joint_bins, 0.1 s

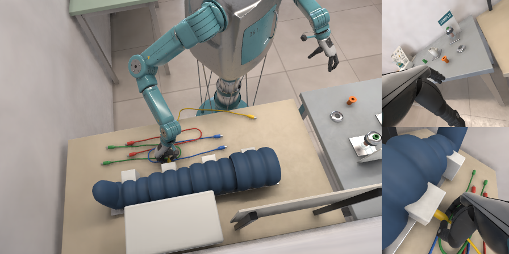R joints -45 36 29 102 27 -69 126, 139 -581 830, 36 13 -92, -58 -74 -33, 1, tips 18 35 106, 18 58 107, 7 43 65. L joints -13 41 -13 132 12 -70 37, 340 271 932, 0 0 -100, -100 0 0, 96, tips 15 12 123, 21 -106 124, 4 -106 125. Torso joints 430. Base. Camera 523 -715 1928, -36 26 -90, 70 71 -7

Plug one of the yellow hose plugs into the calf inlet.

129 129 128 127 128 128 128 0 128 128 128 128 128 128 128 128 128 128 128 128 128 128 128 128 255 128 128 128 128 128 128 128 128 128 128 128 128 128
